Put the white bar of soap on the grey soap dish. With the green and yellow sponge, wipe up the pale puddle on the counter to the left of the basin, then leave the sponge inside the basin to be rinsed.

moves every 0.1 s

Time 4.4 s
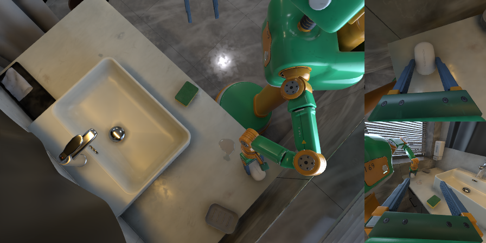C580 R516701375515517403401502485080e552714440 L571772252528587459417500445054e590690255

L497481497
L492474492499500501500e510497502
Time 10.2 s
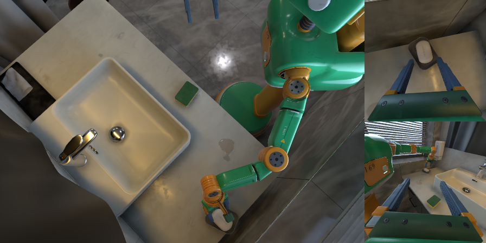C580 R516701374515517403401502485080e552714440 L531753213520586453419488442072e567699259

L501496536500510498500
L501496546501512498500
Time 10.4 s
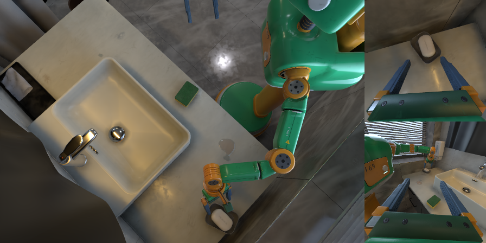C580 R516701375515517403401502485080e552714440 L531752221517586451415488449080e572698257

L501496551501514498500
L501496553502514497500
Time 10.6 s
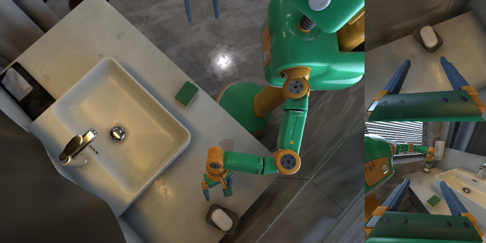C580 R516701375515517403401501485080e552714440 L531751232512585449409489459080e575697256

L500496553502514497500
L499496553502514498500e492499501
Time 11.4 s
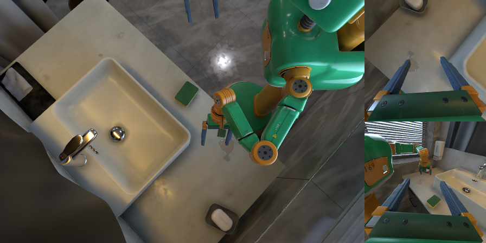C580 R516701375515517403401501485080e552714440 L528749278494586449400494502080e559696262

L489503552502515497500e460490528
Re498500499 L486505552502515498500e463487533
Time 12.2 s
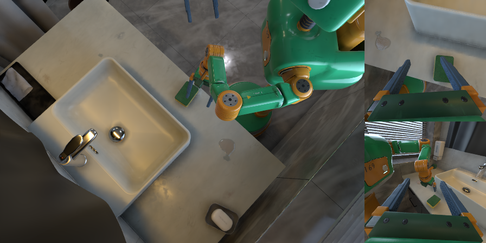C580 R516701375515517403401501485080e552714440 L512755321478587456411501545080e533688296

L479509543502514500500
L482508537503512500500
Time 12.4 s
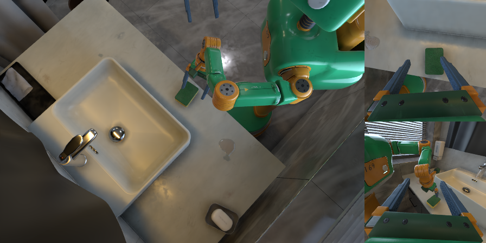C580 R516701375515517403401501485080e552714440 L508757330475588458415501553080e532690304

L488506526502509500500
L493503515502506501500
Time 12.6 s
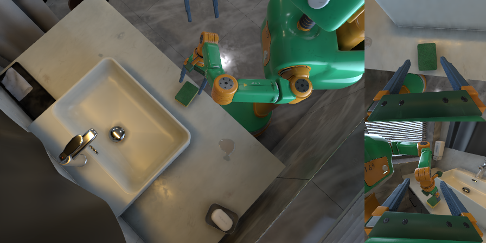C580 R516701375515517403401501485080e552714440 L505758335474588460418501557080e531691309

L497501507
hold
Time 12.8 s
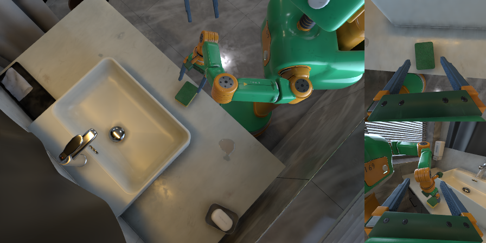C580 R516701375515517403401501485080e552714440 L505759336472588462419500559080e531691310

hold
hold
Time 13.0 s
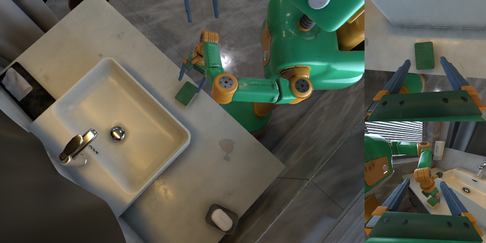C580 R516701375515517403401501485080e552714440 L505759336472588462419500559080e531691310

L501500499500500500500
L501502498
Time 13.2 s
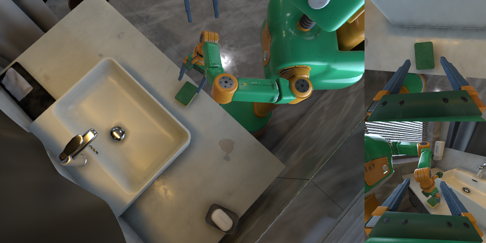C580 R516701375515517403401501485080e552714440 L505759336472588462419500559080e531691310

L499510495
L497519492
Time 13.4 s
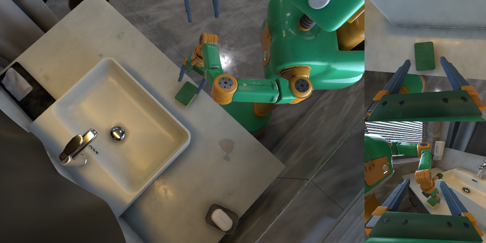C580 R516701375515517403401501485080e552714440 L504762335472588462419500559080e531692310

L496524491
L497525491
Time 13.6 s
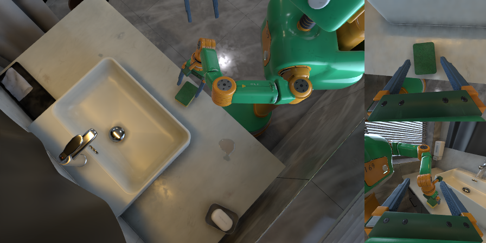C580 R516701375515517403401501485080e552714440 L503767333473588462419500559080e531695309

L498520493
L499513496
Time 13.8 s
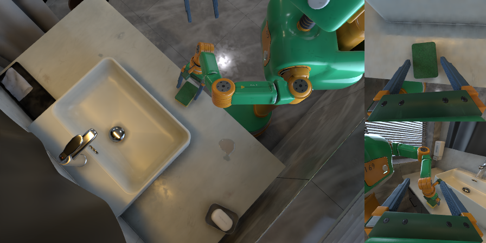C580 R516701375515517403401501485080e552714440 L503771332473588462419500559080e531698309

L500506498
L501502499
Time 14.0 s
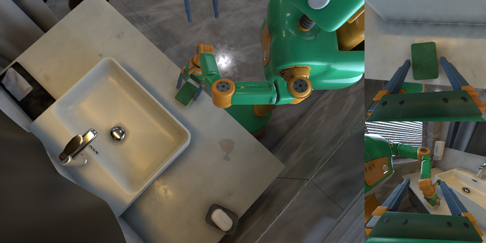C580 R516701375515517403401501485080e552714440 L502772332472588462419500559080e531699309

hold
hold
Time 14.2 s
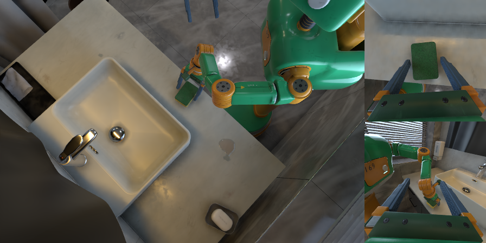C580 R516701375515517403401501485080e552714440 L502772332472588462419500559080e531699309

hold
hold
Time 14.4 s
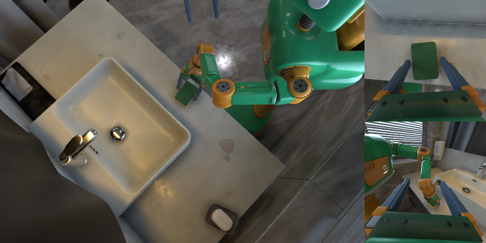C580 R516701375515517403401501485080e552714440 L502772332472588462419500559080e531699309

L501500497
hold
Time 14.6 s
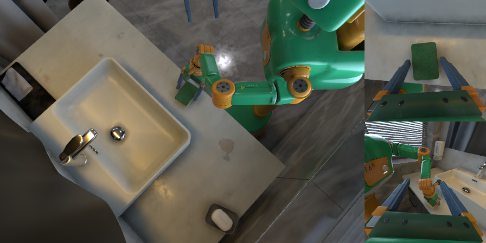C580 R516701375515517403401501485080e552714440 L502772332472588462419500559080e531699308

hold
hold
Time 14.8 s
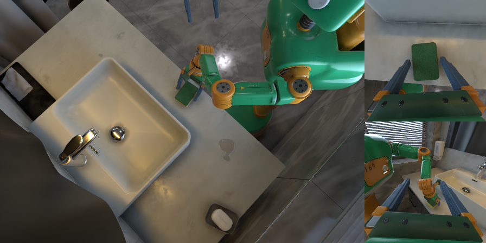C580 R516701375515517403401501485080e552714440 L502772332472588462419500559080e531699308

L501500499500500500470
hold
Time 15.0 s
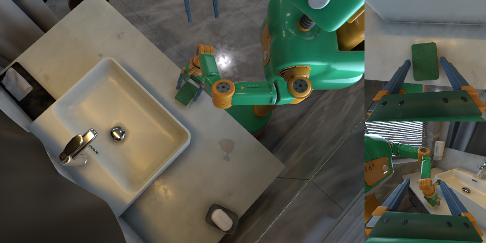C580 R516701375515517403401501485080e552714440 L502772332472588462419500559080e531699308

hold
hold
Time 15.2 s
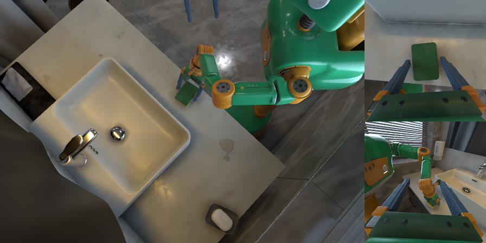C580 R516701375515517403401501485080e552714440 L502772332472588462419500559080e531699308

hold
hold
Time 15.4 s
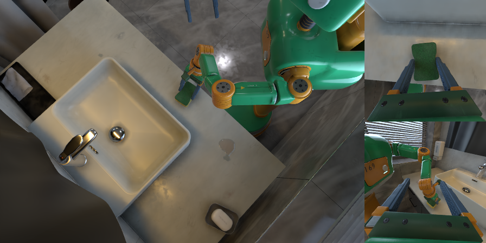C580 R516701375515517403401501485080e552714440 L502772332472588462419500559052e531699308

hold
hold
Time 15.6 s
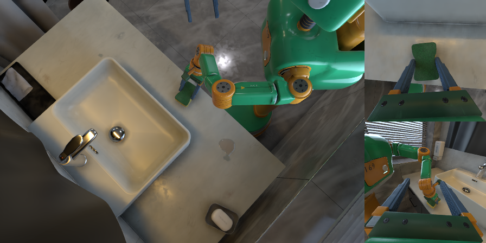C580 R516701375515517403401501485080e552714440 L502772332472588462419500559052e531699308

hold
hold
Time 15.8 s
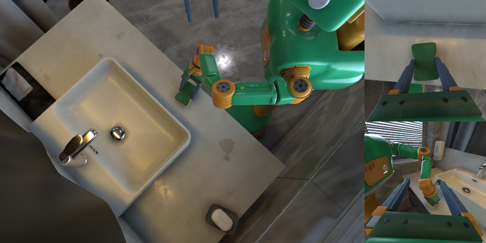C580 R516701375515517403401501485080e552714440 L502772332472588462419500559052e531699308

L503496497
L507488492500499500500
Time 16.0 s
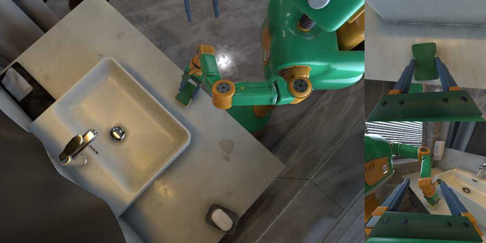C580 R516701375515517403401502485080e552714440 L503771331472588462419500559051e531698307

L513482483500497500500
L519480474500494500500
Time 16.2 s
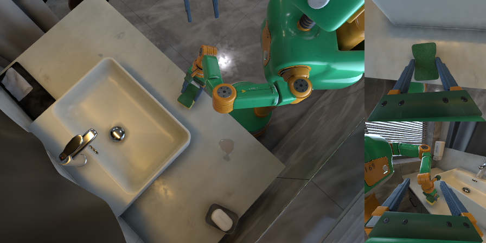C580 R516701375515517403401501485080e552714440 L506767327473588462418499557056e532696304

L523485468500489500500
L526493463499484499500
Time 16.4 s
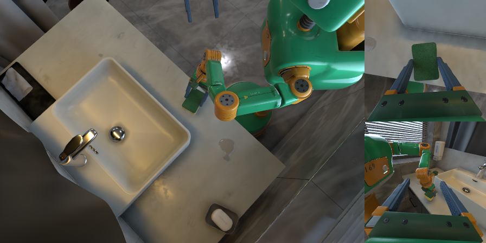C580 R516701375515517403401501485080e552714440 L511764320476588460413499549061e533693297

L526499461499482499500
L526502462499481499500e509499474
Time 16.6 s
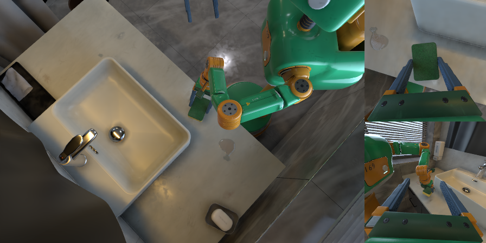C580 R516701375515517403401501485080e552714440 L516764311482589457407499537063e535693290

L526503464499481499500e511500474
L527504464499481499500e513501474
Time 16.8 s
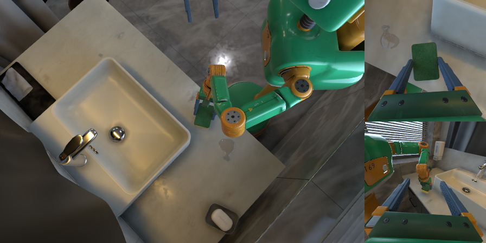C580 R516701375515517403401501485080e552714440 L521765304488589455403499524064e537693284

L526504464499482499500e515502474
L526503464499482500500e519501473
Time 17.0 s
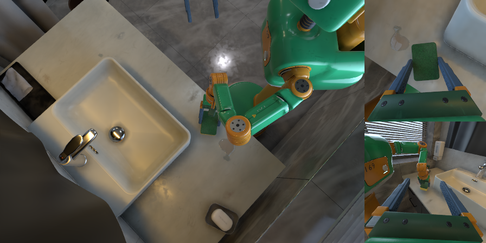C580 R516701375515517403401501485080e552714440 L527766296495589454401500511060e541693278

L526503464499481500500e522501473
L526503464499481499500e524502475
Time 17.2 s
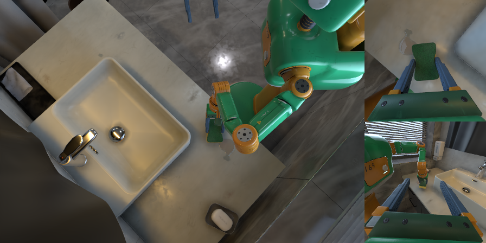C580 R516701375515517403401501485080e552714440 L532766288501589454400499497051e546693272

L524503467499483499500e525501477
L521502472499485500500
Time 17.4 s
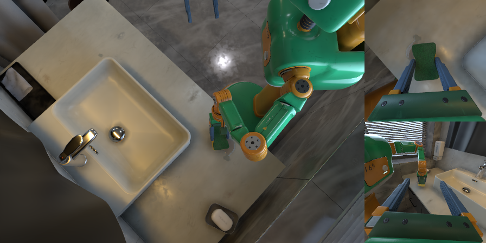C580 R516701375515517403401501485080e552714440 L536767281507589454401500485051e552694267

L516502479499488500500
L511501487499493499500
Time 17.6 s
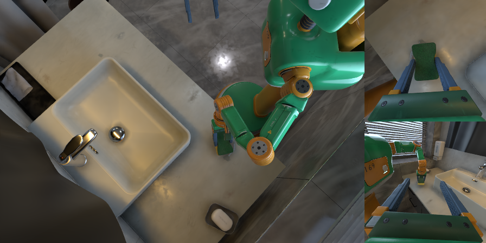C580 R516701375515517403401501485080e552714440 L539767277510589455403500477051e557694264

L506500493499497499500
hold
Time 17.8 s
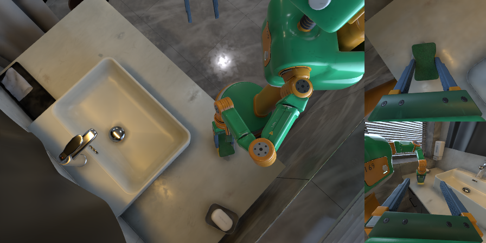C580 R516701375515517403401502485080e552714440 L540767276511588455403500476051e558694263

hold
hold
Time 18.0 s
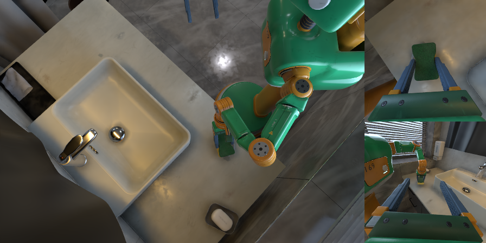C580 R516701375515517403401502485080e552714440 L540767276512588454403500476051e558694263

hold
L501508497
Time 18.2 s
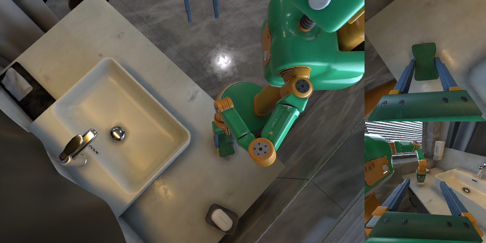C580 R516701375515517403401501485080e552714440 L540768276511588454403500476051e558694263

L501516493
L502515486
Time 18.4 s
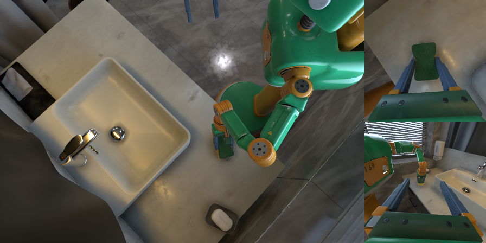C580 R516701375515517403401502485080e552714440 L540772274512588454403501476051e558695263

L505511480
L514506479500500501500
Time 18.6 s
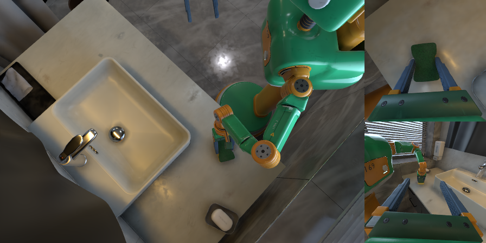C580 R516701375515517403401501485080e552714440 L541773269512588454403500476052e561696261

L524503482
L529502496
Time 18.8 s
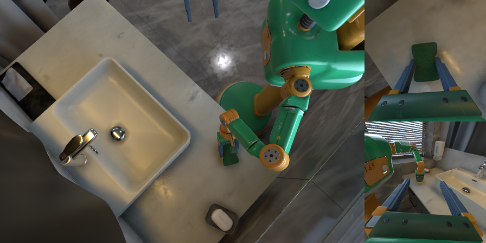C580 R516701375515517403401501485080e552714440 L546773266511588454403499476052e568696258

L528502510
L517501516e497508502
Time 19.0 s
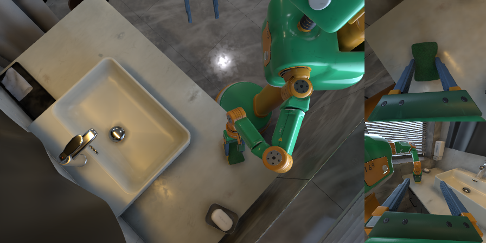C580 R516701375515517403401501485080e552714440 L552773269510588454403499476052e570697258

L504501518499500499500e491518505
L498501519e492525506
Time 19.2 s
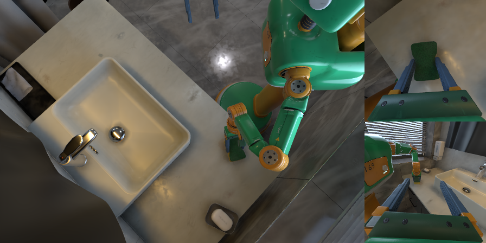C580 R516701375515517403401501485080e552714440 L552773273511588453403499476052e568700259

L491501516e493524507
R501500500 L480501512e487516509
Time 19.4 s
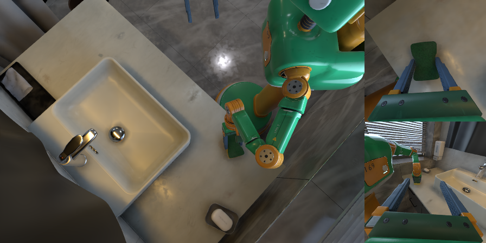C580 R516701375515517403401501485080e552714440 L549774276512588454403500476052e567706260

L474501502
L475501488
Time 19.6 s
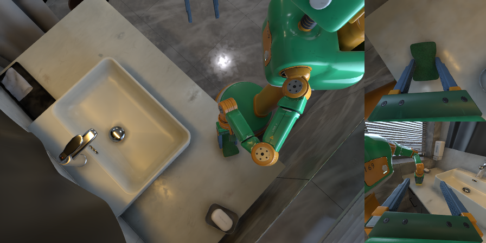C580 R516701375515517403401501485080e552714440 L544774276512588454403501475052e564707262

L486501477501500501500
L502500472
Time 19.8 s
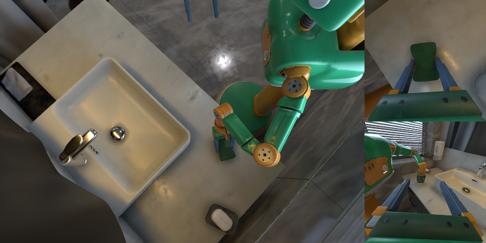C580 R516701375515517403401502485080e552714440 L541774271512588454403501475052e565706261

L517500477
L528501489
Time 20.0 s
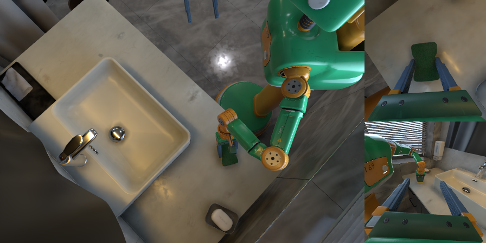C580 R516701375515517403401502485080e552714440 L545773267511588454403500476052e570703258

L528497502
L521490510
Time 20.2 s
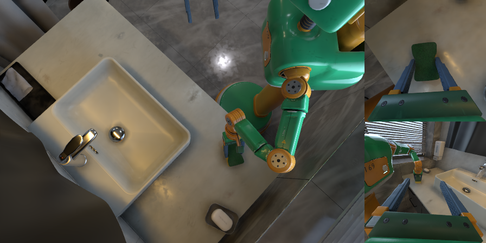C580 R516701375515517403401501485080e552714440 L551772268511588454403499476051e574701257

R501500501 L512487510
L505487506
